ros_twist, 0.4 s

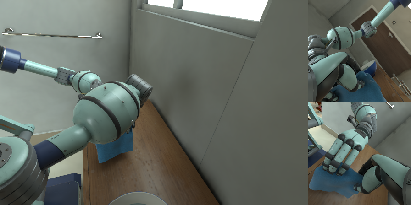R 587 -179 132, 0 -17 -99, 0 99 -17, 12, tips 15 31 125, 21 59 126, 4 58 126, -13 51 122. L 498 -181 129, 0 -66 -75, 0 75 -66, 10, tips 14 -35 123, 21 -62 126, 4 -60 126, -13 -56 122. Camera 473 -627 548, 37 76 -53, 92 -37 11

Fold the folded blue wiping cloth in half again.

right_twist: {linear: {x: -0.001, y: -0.012, z: 0.013}, angular: {x: -0.06, y: 0.01, z: 0.00}}
right_gripper: {position: 0.000}
right_thumb: {thumb_x: 0.000, thumb_y: 0.000, thumb_z: 0.000}
right_index: {index_x: 0.000, index_y: 0.000, index_z: 0.000}
right_middle: {middle_x: 0.000, middle_y: 0.000, middle_z: 0.000}
right_ring: {ring_x: 0.000, ring_y: 0.000, ring_z: 0.000}
left_twist: {linear: {x: 0.000, y: -0.015, z: 0.012}, angular: {x: -0.27, y: 0.00, z: -0.01}}
left_gripper: {position: 0.000}
left_thumb: {thumb_x: 0.000, thumb_y: 0.000, thumb_z: 0.000}
left_index: {index_x: 0.000, index_y: 0.000, index_z: 0.000}
left_middle: {middle_x: 0.000, middle_y: 0.000, middle_z: 0.000}
left_ring: {ring_x: 0.000, ring_y: 0.000, ring_z: 0.000}
